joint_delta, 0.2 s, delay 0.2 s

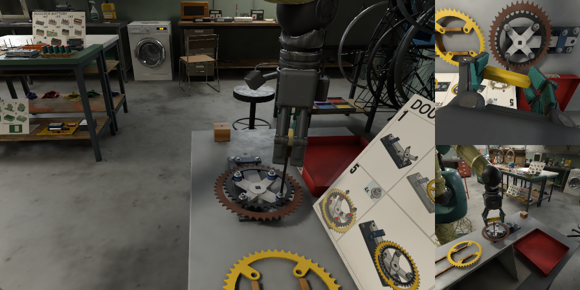R joints 170 12 -35 111 -6 -54 38, 530 -584 1059, 0 -1 -100, 95 32 0, 79. Torso joints 505. Base. Camera 75 -714 1312, 74 47 -48, 53 -85 0

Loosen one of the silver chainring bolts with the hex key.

R503503502500499496032490 B500500500
